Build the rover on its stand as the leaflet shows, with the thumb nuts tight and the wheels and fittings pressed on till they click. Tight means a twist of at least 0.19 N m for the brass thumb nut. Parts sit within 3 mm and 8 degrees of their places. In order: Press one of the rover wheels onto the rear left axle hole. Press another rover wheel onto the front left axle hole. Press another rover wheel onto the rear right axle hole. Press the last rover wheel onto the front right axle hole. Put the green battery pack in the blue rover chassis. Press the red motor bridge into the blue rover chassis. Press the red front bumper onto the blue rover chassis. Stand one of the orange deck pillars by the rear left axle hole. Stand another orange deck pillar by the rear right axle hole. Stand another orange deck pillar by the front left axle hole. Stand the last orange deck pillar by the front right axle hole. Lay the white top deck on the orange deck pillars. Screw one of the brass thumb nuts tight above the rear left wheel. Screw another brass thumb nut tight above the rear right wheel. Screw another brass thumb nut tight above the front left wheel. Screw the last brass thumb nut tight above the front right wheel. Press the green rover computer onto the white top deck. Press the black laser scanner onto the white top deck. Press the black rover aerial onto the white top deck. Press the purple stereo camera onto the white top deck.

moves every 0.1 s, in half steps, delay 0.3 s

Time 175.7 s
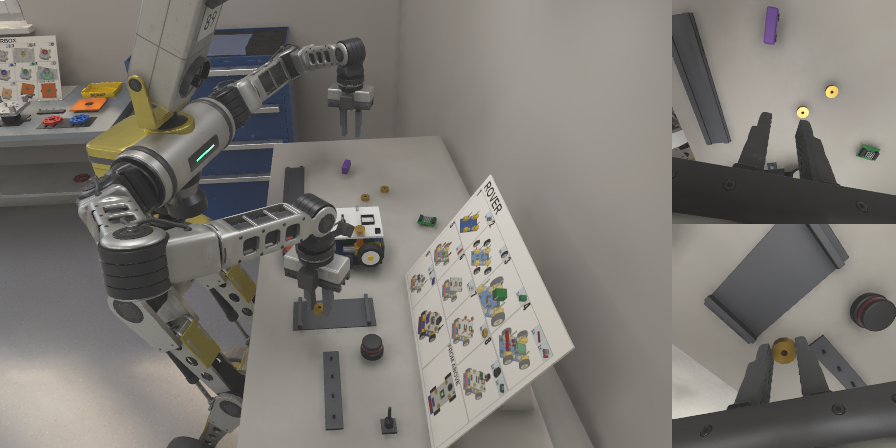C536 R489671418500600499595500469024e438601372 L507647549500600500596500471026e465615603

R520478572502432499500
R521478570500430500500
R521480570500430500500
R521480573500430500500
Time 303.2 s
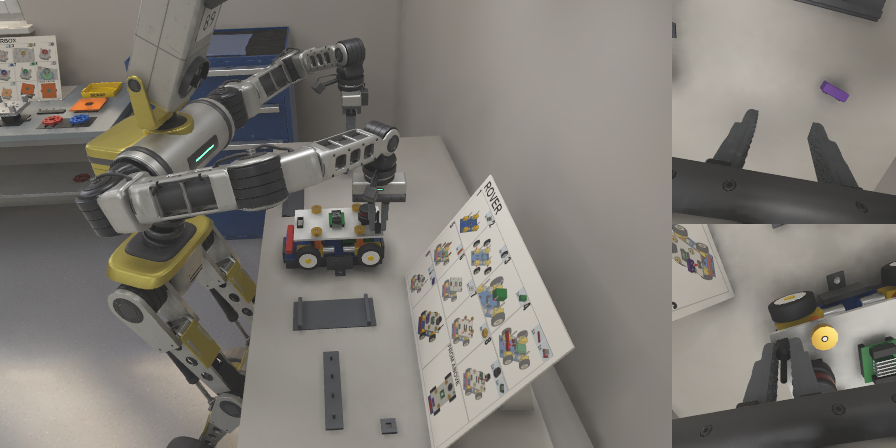C536 R520664467500600500400500504014e468602418 L507647549500600501498499600052e467618602

hold
R500514500
R500508500500500500510
R500506500500500500507
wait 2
R500494500 L500504500
R500470500 L500532500
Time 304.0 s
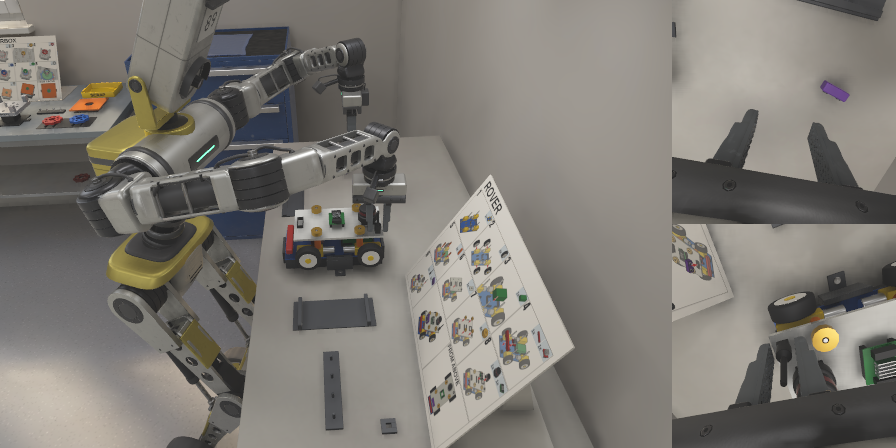C536 R520665467500600500400500504021e468602418 L507647549500600501498499600052e467618602

R500440500 L500564500
R496416495 L498588501
R490410488 L500600500
R470436460 L500604500
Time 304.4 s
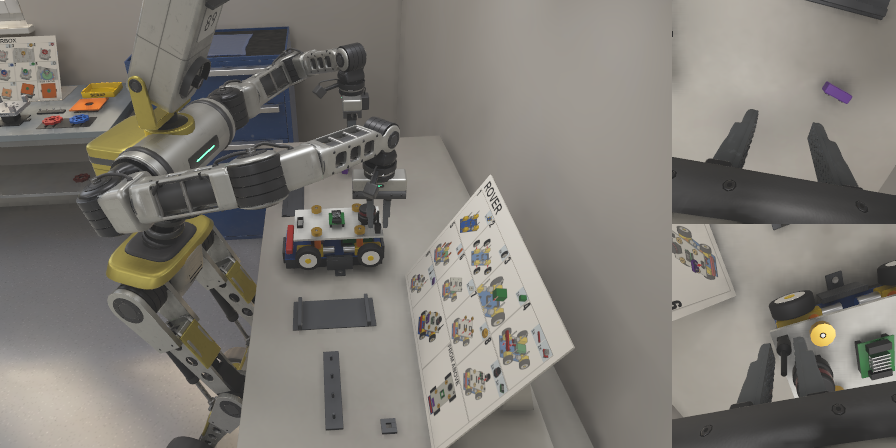C536 R520658467500600500400500504021e467599418 L507654549499600501498499600052e465619603

R450470435 L500598503
R440492420 L495560519499506498500
R438502417 L494518543499514498500
R436506418 L491498572499522498500
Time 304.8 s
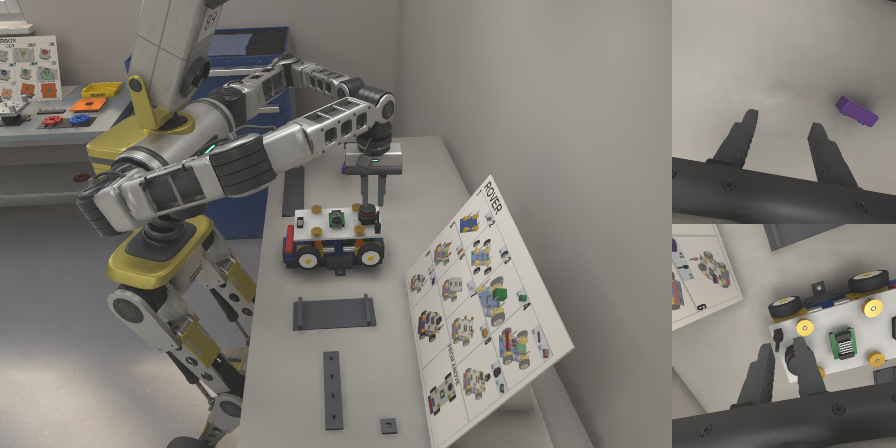C536 R513644459500600500400500504021e461591408 L508676549499600501498499600052e462622605

R438506417 L489494591500528500518
R436506415 L488494587500526500500
R436506415 L492498566500520500500
R438506417 L496500537500512500500e475504507
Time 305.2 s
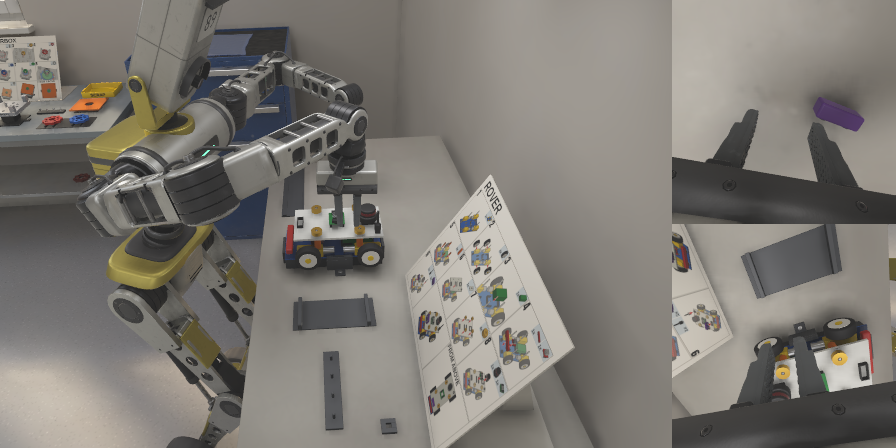C536 R500644440501600501400501504021e449590388 L505678564500600500513500599069e449619609

R438506417
R436506418
R436506418
R438504417e412522458
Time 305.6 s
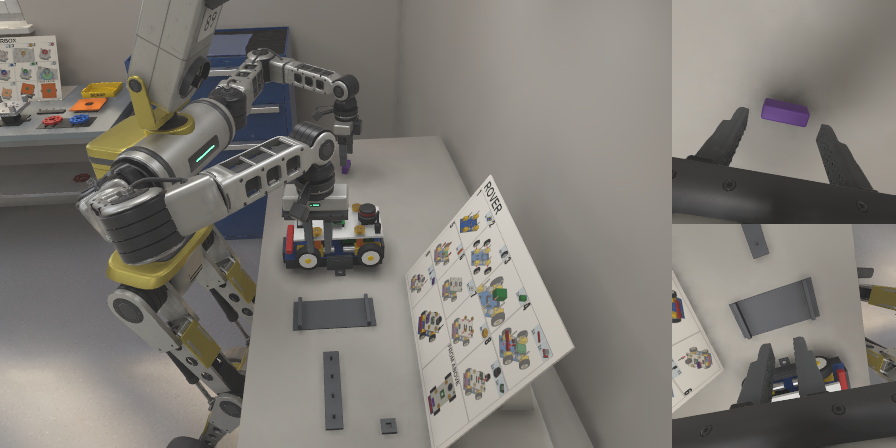C536 R486645421501600501400501504021e432593372 L504678573500600499523501597070e442619611

R438504417
R438504417
R439506418
R439504418
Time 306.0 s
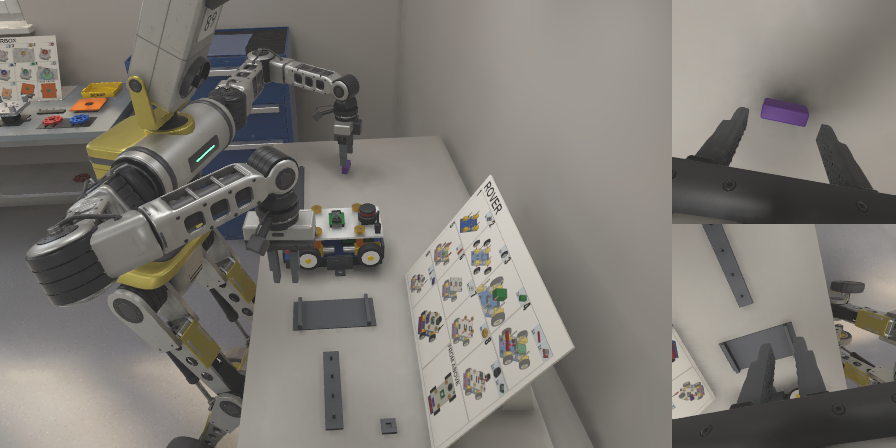C536 R472646403501600501400500504021e412599362 L504678573500600500523500597070e443619611

R440502420
R449504433
R461504449
R479500471
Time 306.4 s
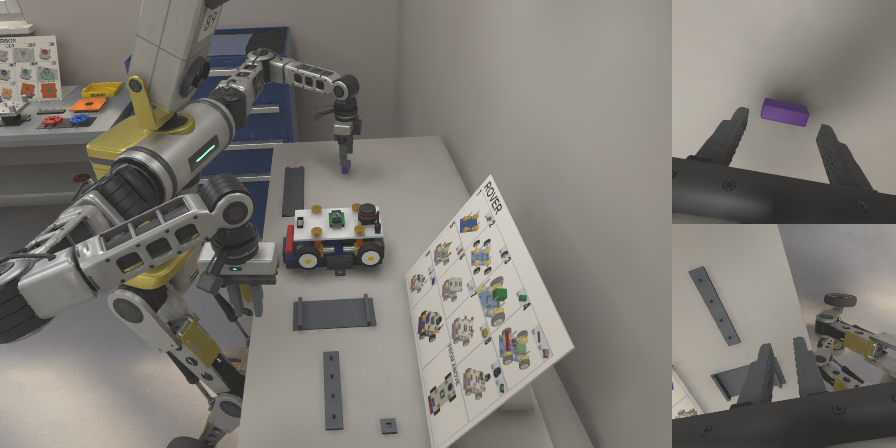C536 R458647385500600501400500504021e393610358 L504678573500600500523500597070e443619611

hold
hold
hold
hold
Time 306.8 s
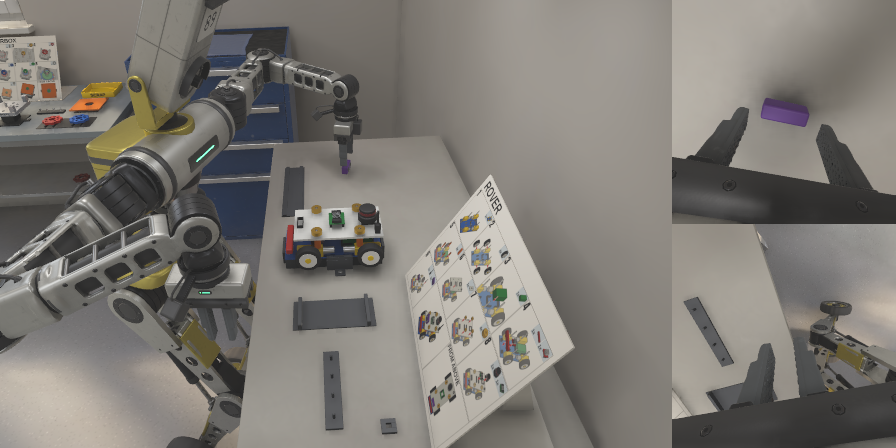C536 R453647378500600501400500504021e386614358 L504678573500600500523500597070e443619611

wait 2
L498508501
L497518503
L497520503
L498518501
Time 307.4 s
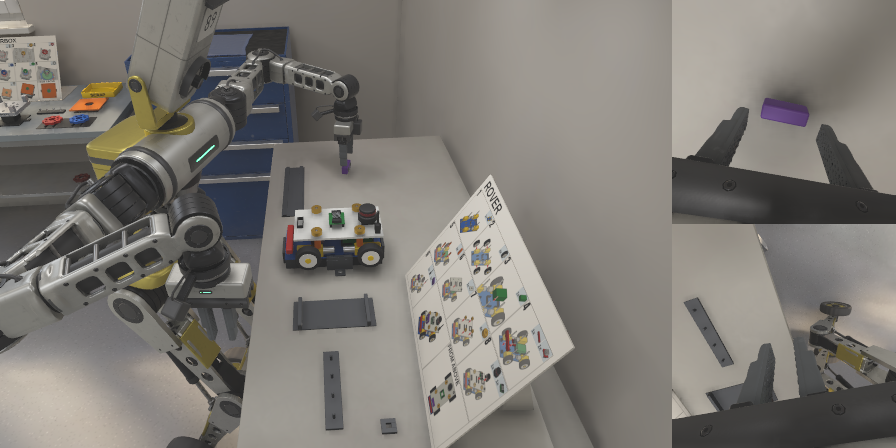C536 R453647378500600500400500504021e387614358 L504678573500600500523500597070e443619611

L500518500
L500518500
L500518500
L500516500
